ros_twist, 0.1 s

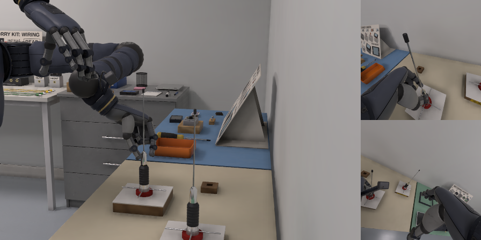R 509 -61 348, 0 0 -100, 100 0 0, 96, tips 15 -12 123, 21 106 124, 4 106 125, -13 107 122, -28 104 102. L 563 142 133, 40 -20 -90, -46 -89 0, 11, tips 15 -28 124, 15 -65 125, 6 -43 74, -10 -40 66, -22 -39 60. Camera 1081 -709 450, -43 87 -23, 89 45 1

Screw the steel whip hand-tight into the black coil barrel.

right_twist: {linear: {x: 0.000, y: 0.000, z: 0.000}, angular: {x: 0.00, y: 0.00, z: 0.00}}
right_gripper: {position: 0.096}
right_thumb: {thumb_x: 0.000, thumb_y: 0.000, thumb_z: 0.000}
right_index: {index_x: 0.000, index_y: 0.000, index_z: 0.000}
right_middle: {middle_x: 0.000, middle_y: 0.000, middle_z: 0.000}
right_ring: {ring_x: 0.000, ring_y: 0.000, ring_z: 0.000}
right_little: {little_x: 0.000, little_y: 0.000, little_z: 0.000}
left_twist: {linear: {x: -0.001, y: -0.008, z: -0.006}, angular: {x: 0.01, y: 0.06, z: 0.10}}
left_gripper: {position: 0.011}
left_thumb: {thumb_x: 0.000, thumb_y: 0.000, thumb_z: 0.000}
left_index: {index_x: 0.000, index_y: 0.000, index_z: 0.000}
left_middle: {middle_x: 0.000, middle_y: 0.000, middle_z: 0.000}
left_ring: {ring_x: 0.000, ring_y: 0.000, ring_z: 0.000}
left_little: {little_x: 0.000, little_y: 0.000, little_z: 0.000}
